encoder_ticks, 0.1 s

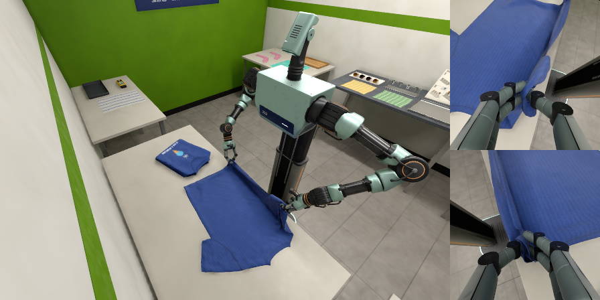R joints -48 37 113 66 -48 10, 201 -247 877, 17 53 -83, 95 -31 0, 0, tips 0 -4 145, 12 5 148, -12 4 146. L joints -55 63 128 68 -36 35, 229 246 964, 17 -53 -83, -95 -31 0, 0, tips 0 7 146, 12 -6 148, -12 -6 147. Torso joints 889. Base. Camera 835 557 1895, -43 -61 -67, -81 59 0
1503,2467,3335,2798,1498,2167,0,0,-4,145,12,5,148,-12,4,146,1427,2768,3505,2819,1640,2452,0,0,7,146,12,-6,148,-12,-6,147,889,0,0,2048

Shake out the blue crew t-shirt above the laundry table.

1496,2461,3341,2790,1499,2167,1,0,26,125,12,-21,132,-12,-20,133,1402,2806,3506,2825,1683,2463,0,0,-26,125,12,20,133,-12,19,133,889,4,-3,2048
